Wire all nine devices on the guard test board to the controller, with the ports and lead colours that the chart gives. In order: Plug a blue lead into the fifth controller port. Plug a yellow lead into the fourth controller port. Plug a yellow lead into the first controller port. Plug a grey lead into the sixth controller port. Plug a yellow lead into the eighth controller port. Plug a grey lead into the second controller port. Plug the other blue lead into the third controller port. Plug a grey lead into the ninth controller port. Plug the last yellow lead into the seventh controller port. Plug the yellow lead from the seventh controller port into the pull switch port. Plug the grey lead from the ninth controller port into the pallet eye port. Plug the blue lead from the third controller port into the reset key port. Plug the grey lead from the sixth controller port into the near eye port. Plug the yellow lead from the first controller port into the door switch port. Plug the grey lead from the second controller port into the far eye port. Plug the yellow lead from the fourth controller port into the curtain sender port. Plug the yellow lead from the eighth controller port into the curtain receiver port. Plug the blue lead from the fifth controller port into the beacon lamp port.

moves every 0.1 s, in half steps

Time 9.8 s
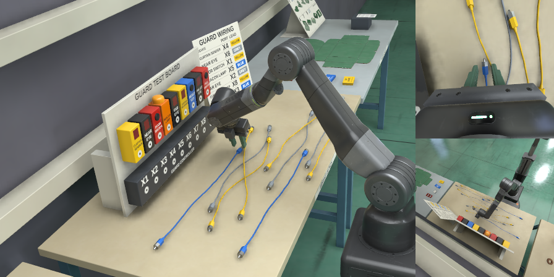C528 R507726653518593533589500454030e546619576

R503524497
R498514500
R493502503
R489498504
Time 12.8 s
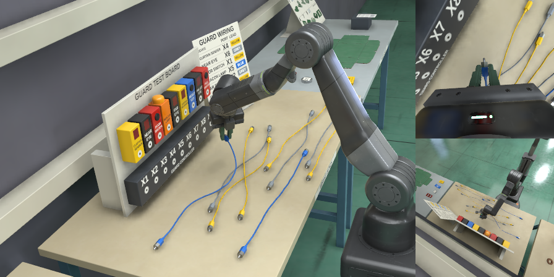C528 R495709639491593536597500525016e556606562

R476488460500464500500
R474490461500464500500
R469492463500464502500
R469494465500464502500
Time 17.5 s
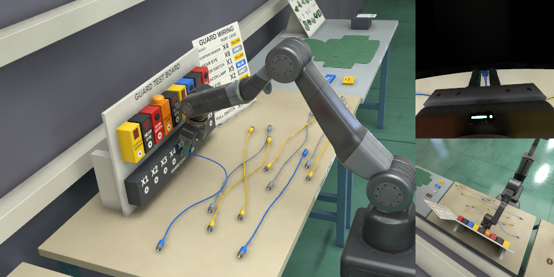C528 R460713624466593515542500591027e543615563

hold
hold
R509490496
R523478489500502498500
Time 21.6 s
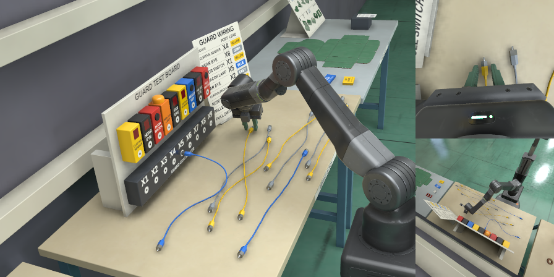C528 R521729692512593536595500468029e551634598

hold
hold
R500498498500500500472
hold
hold
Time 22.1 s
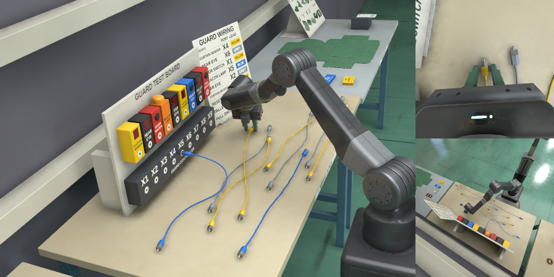C528 R521730692512593535595500468029e551634598

hold
hold
hold
hold
hold
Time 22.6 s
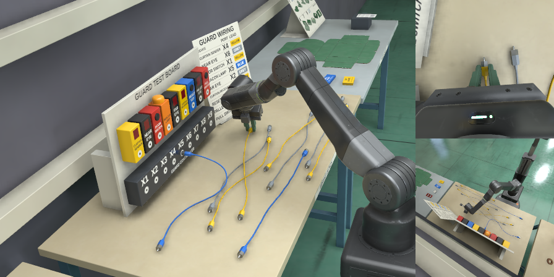C528 R521730692512593535595500468016e551634598

R501478496
R499458494500496500500
R492440482500486500500
R485432466500474500500
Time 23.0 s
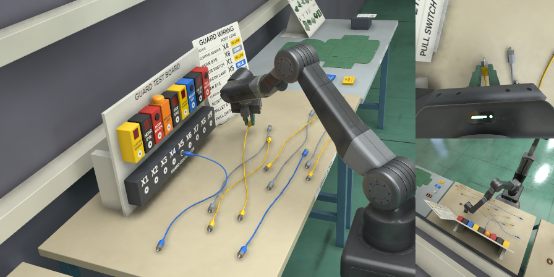C528 R520721690509593536597500475016e553629595

R475430447500468500500
R465436433500466500500
R459446424500464500500
R458454419500462500500
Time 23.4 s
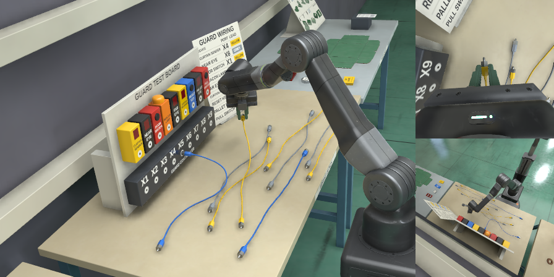C528 R512708675499593538600500502016e556617583

R455462414498462500500
R454468412498464500500
R452474412500464500500
R452478412500464500500
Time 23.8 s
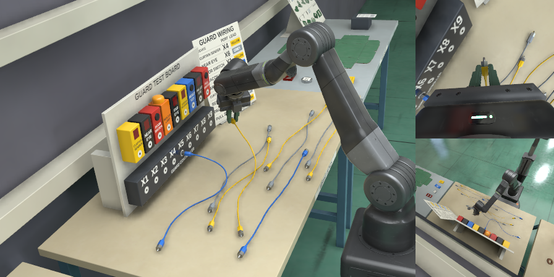C528 R501702656489593536595500530016e559608571

R452482412498464500500
R450484411498464502500
R448488409500464502500
R448492409500462500500
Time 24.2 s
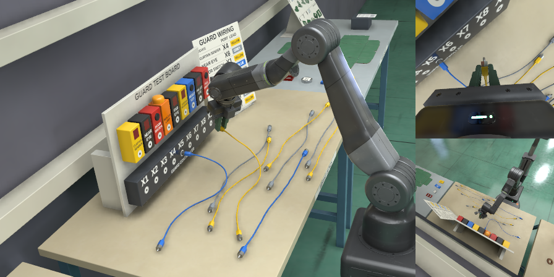C528 R491699639481593532585500552016e560604560

R448494411500462500500
R448500411498464500500
R447508413500464500500
R445518416500464502500
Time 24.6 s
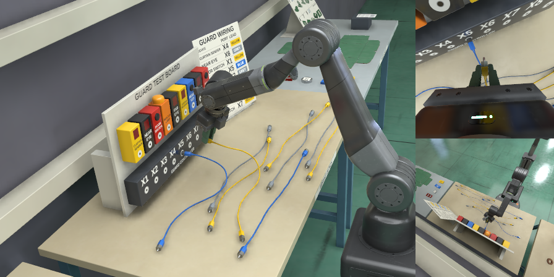C528 R478700617472593525565499576016e559602553

R442532428498464502500
R443544443498466500500
R443546469500472500500
R449540491500478502500
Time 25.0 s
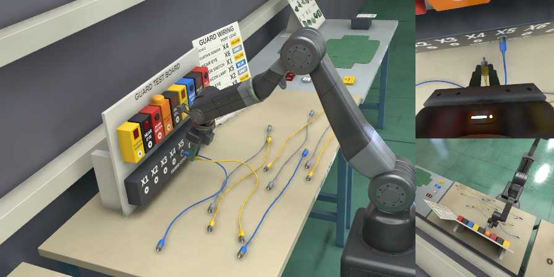C528 R465710607467593517545500589016e551606552

R462528504500488502500
R477516509
R490506506
R497500503
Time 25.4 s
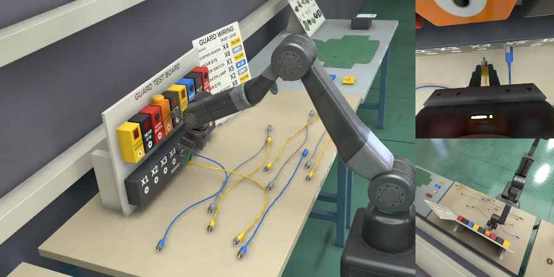C528 R460713608466593516542500591016e545610554

R500498500
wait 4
R502500500
hold
hold
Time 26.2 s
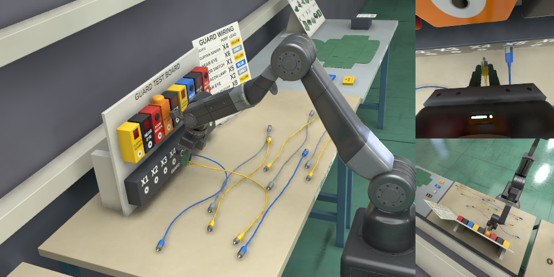C528 R460713609466593516542500591016e545611554

hold
R491500504500498500500
R482500506
R480500508
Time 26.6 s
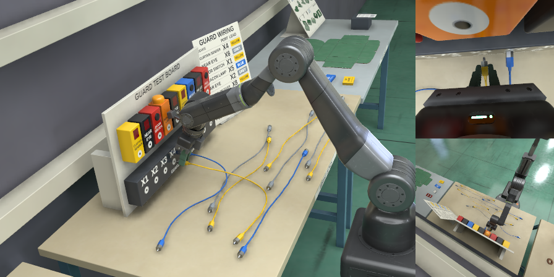C528 R458714610466593515542500591016e543612555

R484498507
R486498507
R486498507
R483500511
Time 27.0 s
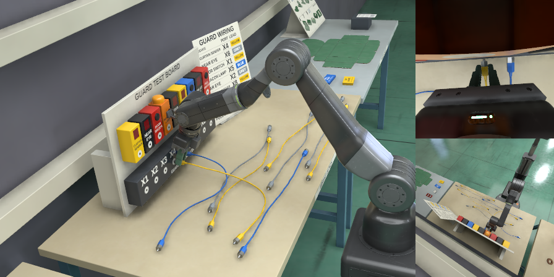C528 R455713610467593515541500591016e541614556

R483500511
R486500509502500502500
hold
hold
R500498502
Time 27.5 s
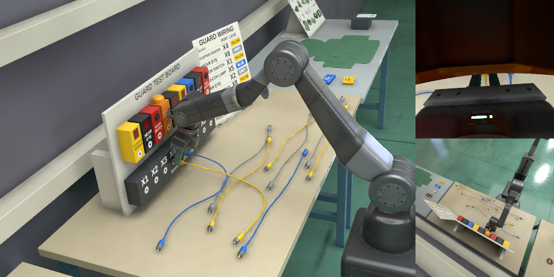C528 R454713611467593514541500591016e540615556

R506498499
R507498497
hold
hold
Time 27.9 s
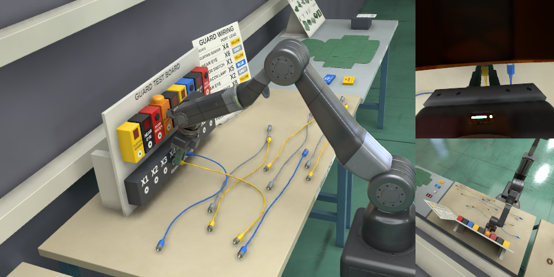C528 R454713611466593515541500591016e541614556

R506498499500500500513
hold
hold
hold
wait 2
